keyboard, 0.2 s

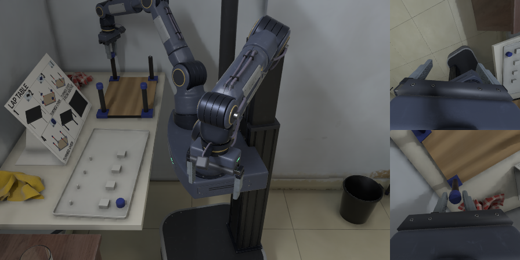R -409 764 1683, 0 100 0, -44 0 -90, 36. L 47 649 657, 0 100 0, -89 0 45, 110. Base. Camera 918, 0 59 81, 100 0 0

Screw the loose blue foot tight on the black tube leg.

R> q25
